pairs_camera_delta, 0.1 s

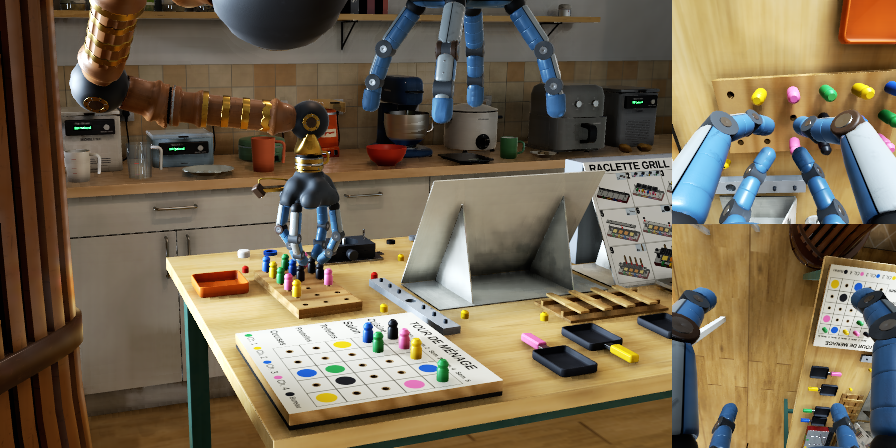R 148 -146 957, 0 97 23, 32 -21 92, 195, tips 0 -110 179, 109 0 179, 0 109 179, -109 0 179. L -56 64 1715, 0 98 22, -91 -10 41, 38, tips 0 29 179, 29 0 179, 0 -29 179, -29 0 179. Camera 551, 0 -97 -23

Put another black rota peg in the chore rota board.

R: position x=+0 y=+0 z=+0 rotation rx=+0.0 ry=-0.1 rz=+0.0 | L: position x=-16 y=-4 z=+42 rotation rx=+0.4 ry=-0.1 rz=+0.1 grip=-1 thumb thumb_x=+0 thumb_y=+0 thumb_z=+0 index index_x=+0 index_y=+1 index_z=+1 middle middle_x=+0 middle_y=+0 middle_z=+0 ring ring_x=+1 ring_y=+0 ring_z=+1
